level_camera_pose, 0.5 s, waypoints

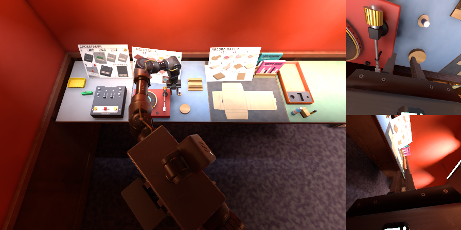R 245 1119 27, 43 6 90, 3 -100 5, 10. L 1 1134 701, 3 97 -24, 100 -3 3, 38. Base. Camera 1273, -1 91 41, 100 1 0
R561780257543506590503400505010 L500783425503597476600497503038 B500500500

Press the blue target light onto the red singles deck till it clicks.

L512798444500600500600500499038
